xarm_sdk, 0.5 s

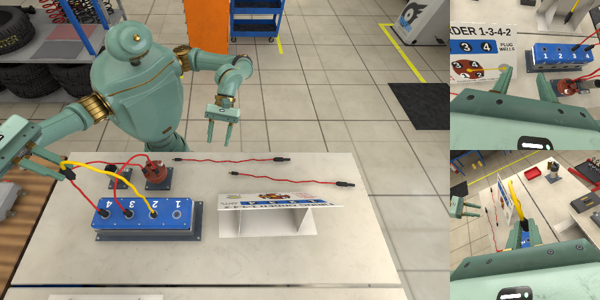R 506 -383 564, 69 38 -62, 49 -87 1, 15. L 571 -4 352, 36 -60 -71, -86 -51 0, 50. Base. Camera 882 -288 957, -37 38 -84, 71 70 1
right.set_servo_cartesian([505.5, -382.7, 563.9, 179.5, -51.8, 29.6])
right.set_gripper_position(118)
left.set_servo_cartesian([571.1, -4.1, 352.5, -179.7, -44.7, -59.5])
left.set_gripper_position(389)
base.move(0.0, 0.0, 0.0)

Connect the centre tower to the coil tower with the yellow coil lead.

right.set_servo_cartesian([511.3, -303.4, 589.3, 179.8, -53.7, 29.8])
right.set_gripper_position(0)
left.set_servo_cartesian([573.1, -6.1, 352.9, -179.7, -44.6, -59.9])
